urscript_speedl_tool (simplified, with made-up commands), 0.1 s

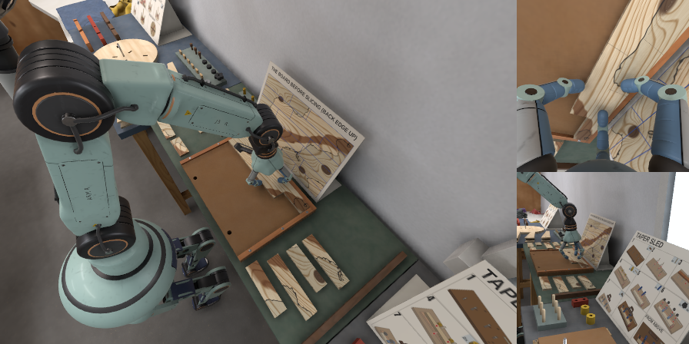R 32 656 406, 10 99 7, 82 -12 55, 58, tips 0 -37 139, 32 18 139, -31 18 138. Base. Camera 693, 0 84 54, 100 0 0

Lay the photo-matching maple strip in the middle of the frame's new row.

speedl(in_tool([0.082, -0.035, -0.071, 0.09, 0.00, -0.17]), a=5)
rq_move(151)
set_thumb([0.000, 0.000, 0.000])
set_index([0.000, 0.000, 0.000])
set_middle([0.000, 0.000, 0.000])
set_base([0.000, 0.000, 0.00])
